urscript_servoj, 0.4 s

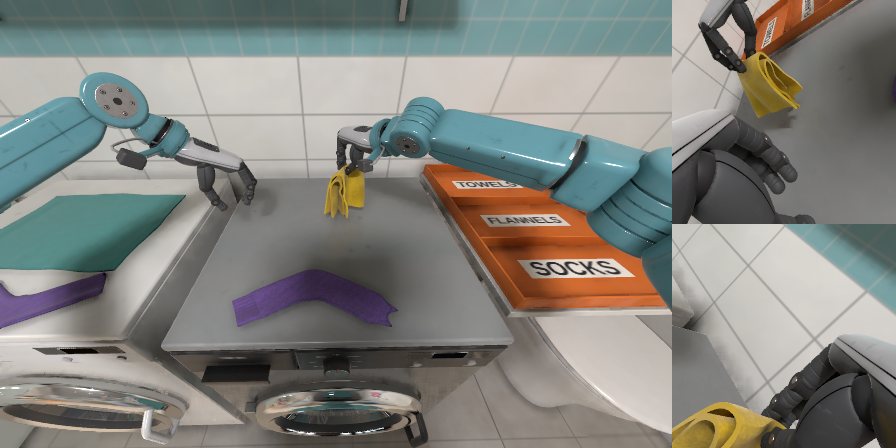R joints 111 24 -91 79 62 -37 37, 716 -19 150, 37 22 -90, 74 51 43, 4, tips 11 32 124, 22 48 125, 6 53 128. L joints 102 48 -69 86 100 -74 -21, 600 214 125, 0 0 -100, -53 85 0, 31, tips 15 -23 124, 21 -70 125, 4 -70 126. Torso joints 183. Base. Head 0 40. Camera 209 0 394, 76 0 -65, 0 -100 0
servoj([1.9384, 0.4260, -1.5841, 1.3861, 1.0865, -0.6495, 0.6382]) # right
rq_move(245) # right
set_thumb([0.011, 0.032, 0.124]) # right
set_index([0.022, 0.048, 0.125]) # right
set_middle([0.006, 0.053, 0.128]) # right
servoj([1.7855, 0.8363, -1.2122, 1.4951, 1.7471, -1.2965, -0.3580]) # left
rq_move(172) # left
set_thumb([0.015, -0.023, 0.124]) # left
set_index([0.021, -0.070, 0.125]) # left
set_middle([0.004, -0.070, 0.126]) # left
set_torso([0.183])
set_base([0.000, 0.000, 0.0000])
set_head([-0.0002, 0.7014])

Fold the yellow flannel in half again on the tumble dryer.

servoj([1.8487, 0.4262, -1.5273, 1.4622, 0.6623, -0.7038, 0.9881]) # right
rq_move(254) # right
set_thumb([0.019, 0.067, 0.108]) # right
set_index([0.018, 0.025, 0.112]) # right
set_middle([0.005, 0.037, 0.119]) # right
rq_move(171) # left
set_thumb([0.015, -0.023, 0.125]) # left
set_middle([0.004, -0.071, 0.126]) # left
set_head([0.0019, 0.7006])
